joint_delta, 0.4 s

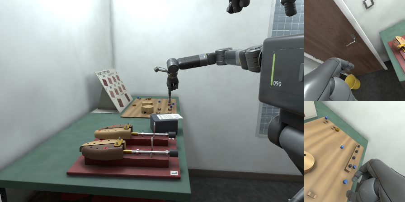R joints 72 97 -80 85 56 -84 100, 280 -734 113, 1 1 -100, -27 -96 -1, 12, tips 15 28 124, 16 66 125, 6 44 74, -10 40 66, -21 39 60. L joints 135 55 -80 116 98 -105 67, 356 222 445, 0 0 -100, -100 -10 0, 96, tips 15 12 123, 21 -106 124, 4 -106 125, -13 -107 122, -28 -104 102. Torso joints 295. Base. Camera 604 560 361, -15 -96 -22, -99 15 0

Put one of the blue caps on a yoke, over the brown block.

R463474456392521577517501t500500500i500500500m500500499l500500500 L500501500500500500499500
